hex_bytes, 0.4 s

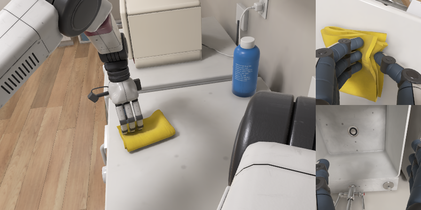R 66 354 104, 0 100 0, -11 0 99, 126, tips 0 -75 145, 23 74 147, 0 74 147, -23 74 147. L -136 569 701, 7 98 -19, -32 20 92, 18, tips 0 18 145, 23 -17 146, 0 -18 146, -23 -17 146. Camera 901, -6 58 81, 100 9 0

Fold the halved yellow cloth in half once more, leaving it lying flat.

8008008008008008000008008008008008008008008008008008008008007DA772800800800F2B8007D1808800836802800836801800839801
